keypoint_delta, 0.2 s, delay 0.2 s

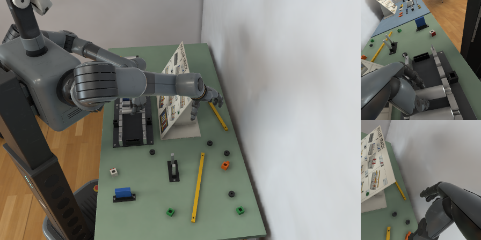R 95 839 858, 0 100 0, 67 0 74, 96, tips 17 -13 122, 29 106 123, 6 107 125, -18 107 121. L -220 1083 1096, -27 96 10, -36 -20 91, 8, tips 16 -29 123, 25 -63 125, 6 -45 63, -14 -43 57. Base. Camera 1932, 1 72 69, 100 -1 0

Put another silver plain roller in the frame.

R500500500 L501502501501501493495498508t505480494i498518493m500500500r500500500 B500500500
